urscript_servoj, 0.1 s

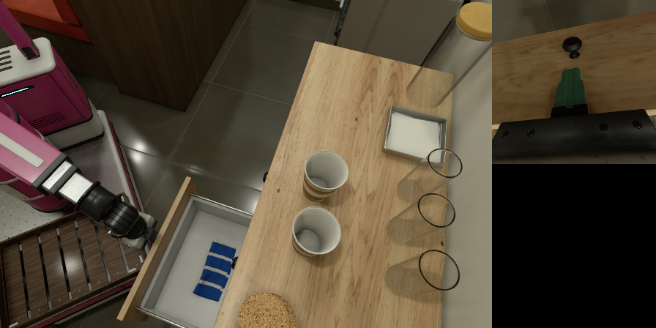R joints -35 68 15 35 2 -59 -10, 406 336 514, 11 11 -99, -70 71 0, 0. Camera 743 506 1467, -42 20 -89, 43 90 0
servoj([-0.6171, 1.1813, 0.015, 0.035, 0.0291, -1.0229, -0.1785])
rq_move(255)

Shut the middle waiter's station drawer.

servoj([-0.6205, 1.1867, 0.021, 0.040, 0.0359, -1.0025, -0.1783])
